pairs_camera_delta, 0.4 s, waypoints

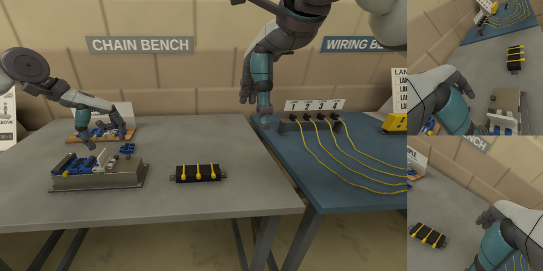R 112 -62 392, 0 87 49, -3 -49 87, 119, tips 21 -14 152, 30 130 154, 6 130 155. L -305 12 565, 6 90 43, -77 32 -56, 44, tips 22 -14 153, 22 -102 155, 9 -55 92. Base. Camera 1252, 0 -87 -49

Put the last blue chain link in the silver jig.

R: position x=+0 y=+1 z=+1 rotation rx=-0.1 ry=+0.0 rz=+0.0 thumb thumb_x=+0 thumb_y=+0 thumb_z=+0 | L: position x=+0 y=-3 z=+29 rotation rx=+4.8 ry=+24.0 rz=+16.5 grip=-1 thumb thumb_x=+0 thumb_y=+0 thumb_z=+0 index index_x=+0 index_y=+0 index_z=+0 middle middle_x=+0 middle_y=+0 middle_z=+0 | base forward=+0 left=+0 turn_left=+0.0
